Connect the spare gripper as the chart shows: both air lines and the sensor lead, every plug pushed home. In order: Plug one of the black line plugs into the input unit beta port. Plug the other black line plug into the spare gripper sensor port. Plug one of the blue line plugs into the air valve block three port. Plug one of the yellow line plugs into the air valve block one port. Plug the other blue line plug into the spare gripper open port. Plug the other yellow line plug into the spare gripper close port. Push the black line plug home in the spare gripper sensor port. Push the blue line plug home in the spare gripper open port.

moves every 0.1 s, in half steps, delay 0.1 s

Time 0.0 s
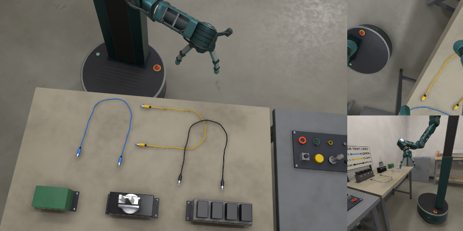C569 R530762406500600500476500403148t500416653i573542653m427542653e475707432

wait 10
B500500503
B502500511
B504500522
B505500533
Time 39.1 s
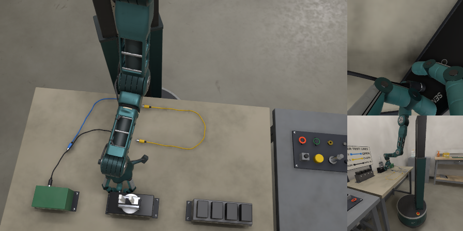C569 R460796291496591458493458410032t500530605i517510650m480512650e474727362

R503452530480500500500i502501502m501499502
R503462528486500500500i502501501
R502480516492500501500
hold
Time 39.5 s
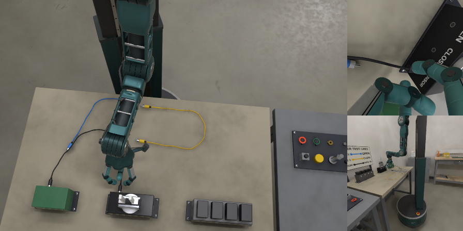C569 R460787297496585447493447415032t500529606i518510652m481511652e476729375

R498500496500500500500
hold
R500500504t500487513i502501489m499501489
R499502522t500460527i506503487m495503487
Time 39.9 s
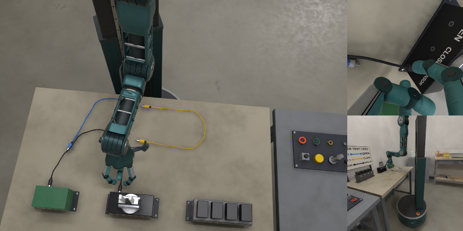C569 R460787296496585447493447416031t500529607i518511652m481511652e477729376

R497504544500502500500t500448527
R493506566500504500500t500459518i504502492m497502492
R489510579502506500500t500478506
R481518576502508500500
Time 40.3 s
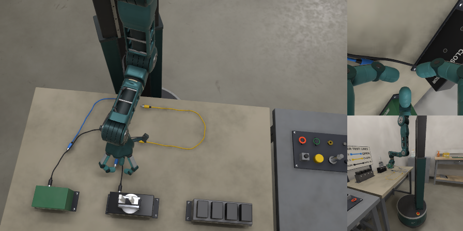C569 R459788308495585447491447416032t500479636i522513638m478513638e478730385

R473522559502508500500
R473522523502508500500
R479518494502506500500
R487510486
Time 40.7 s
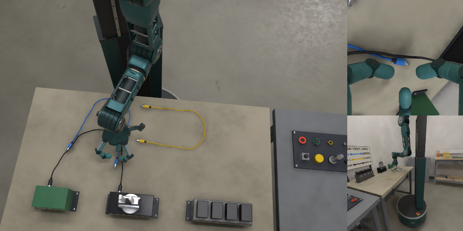C569 R454793317492585449486448416034t500475636i522513636m478512636e482729393

R496504496
hold
hold
hold
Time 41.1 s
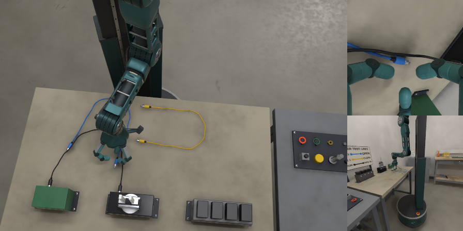C569 R453794316492586449486448415034t500475636i522513636m478512636e481729391

Rt500499501
Rt500511507
Rt500511507
Rt500518498
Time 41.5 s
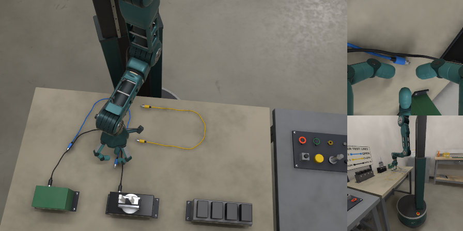C569 R453794316492586449486449415031t500479641i522513636m478512636e481729391

Rt500525486
Rt500524485
Rt500522483
Rt500519482
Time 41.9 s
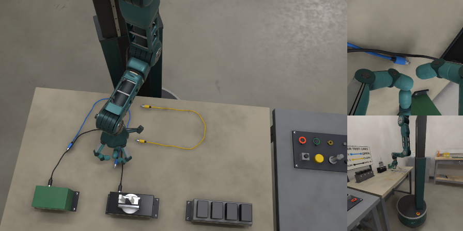C569 R453793316491586449486448415021t500506629i522513636m478512636e481729391

Rt500517482
Rt500515484
hold
Rt500505496
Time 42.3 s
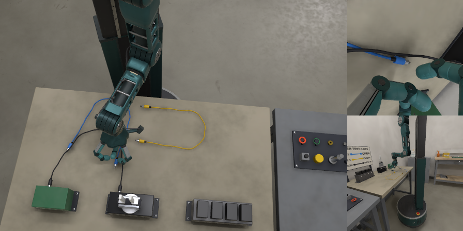C569 R453793316492586449486449415035t500527609i522513636m478512636e481729391

hold
R500502500
R500512500500502500500
R498524502500504500500
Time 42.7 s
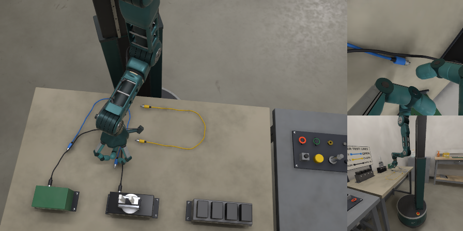C569 R453794316491586449486448415037t500530607i522513636m478512636e481729391

R498536502500504500500
R498544504
R500536502500502500500
R500522500
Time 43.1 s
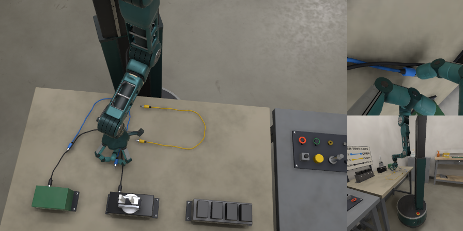C569 R452802317490586449484449416037t500530607i522513636m478512636e481729390

R500512500
hold
hold
hold
hold
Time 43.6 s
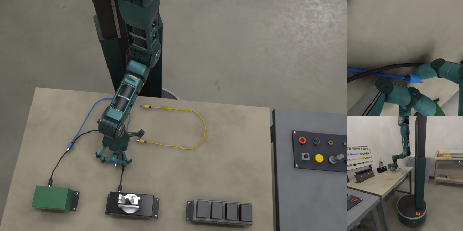C569 R452804317490586450483449416037t500530607i522513636m478512636e481729389

hold
hold
hold
hold
hold
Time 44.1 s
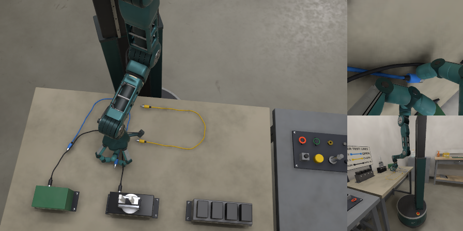C569 R452804317490586450483449416037t500530607i522513636m478512636e481729389

hold
hold
hold
hold
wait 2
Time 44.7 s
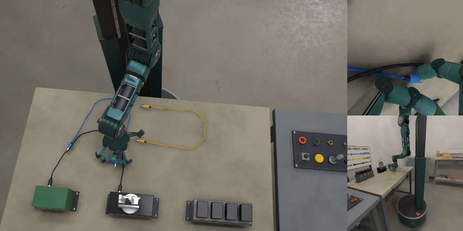C569 R452804317490586450483449416037t500530607i522513636m478512636e481729390

hold
hold
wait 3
Ri492495503m508495503
hold
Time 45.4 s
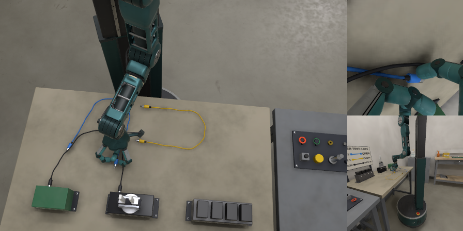C569 R452804317490586450483449416037t500530607i522513636m479512636e481729389

Ri486492490m514492490
Ri485492489m514492489
Ri486492488m514492488
Ri486492488m513492488
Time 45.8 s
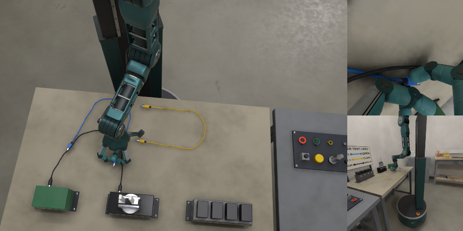C569 R452804317490586450483449416025t500530607i514508635m487508634e481729390

Rt500500499
hold
hold
R500506500506500499500
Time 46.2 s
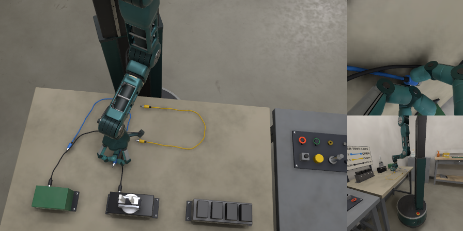C569 R452804317490586450483449416024t500530606i515509636m488507633e481729390

R500512500514500498500m512493490
R500510500523500495500
R500506500529500493500t500500501i488493491
R500504502521500496500
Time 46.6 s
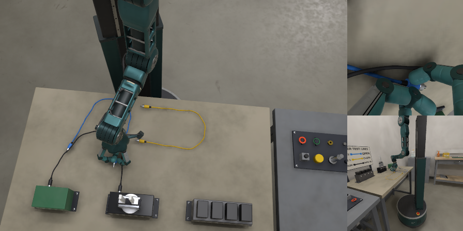C569 R453806317493591460482460410022t500530606i513507632m489506631e479730384

hold
R500504502502500500500t500499499i488494493
Rt500499498
R500500502m511494491
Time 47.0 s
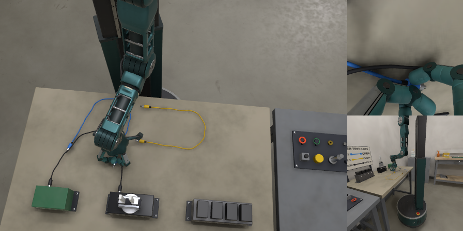C569 R453806317494594466482465408021t500529606i513507632m489506631e477730380

R502482502494500501500
R510462499486500502500
R535444492481498504500
R562436485479498504500
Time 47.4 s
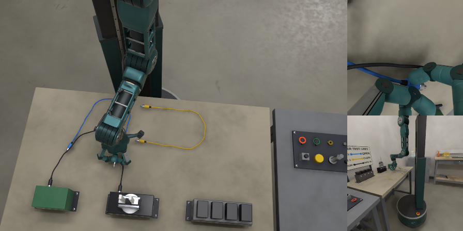C569 R454800317493591460482459410021t500529605i513507632m489506632e478730384

R581442481481498504500
R589452480486496502500
R593462476490496501500
R595470475492496499500
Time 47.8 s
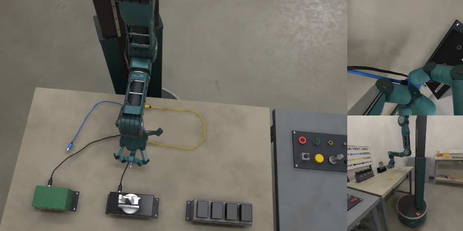C569 R472787312491585449486448416021t500529605i513507632m489506632e479729392

R597476475494496499500
R599480475496496500500
R601484475498496498500
R602488473498496498500
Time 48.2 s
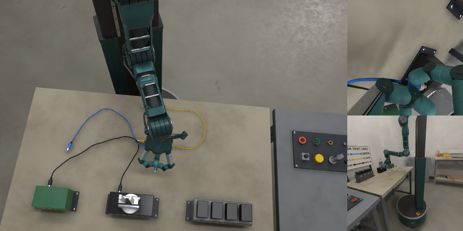C569 R494782307491583445488444418021t500529605i513507632m489506632e477730388

R600490473
R600492473498496498500
R599500475500496498500
R599514477504496498500
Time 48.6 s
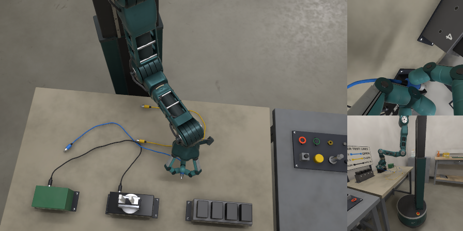C569 R516780301493582444490443418021t500529605i513507632m489506632e482729376

R595532479510496497500
R587548478512496497500
R577562481514496498500
R564566485517496496500
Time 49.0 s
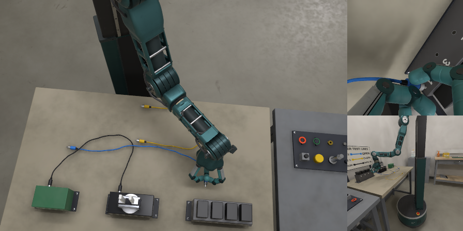C569 R536789296494586450491449414021t500529605i513507632m489506632e495725362

R544550489515496496500
R527532493510496497500
R512516497
hold
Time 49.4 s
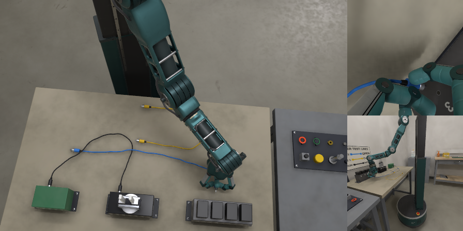C569 R545799294496591458493458410021t500529605i513507632m489506632e505719351

R500498500500500500500
hold
hold
R493494487508500499500
